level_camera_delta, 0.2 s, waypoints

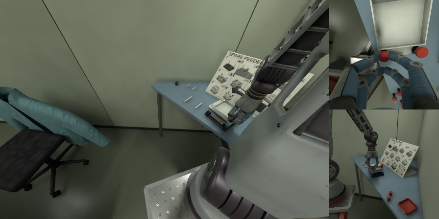R 345 416 328, 0 100 0, 90 0 44, 18, tips 18 -16 146, 18 18 146, -18 5 145, -18 -5 145. Base. Camera 527, 0 73 69, 100 0 0

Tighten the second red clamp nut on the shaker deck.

R496499498500532500486t500522489i500469484m500472482r500529482 B500500500
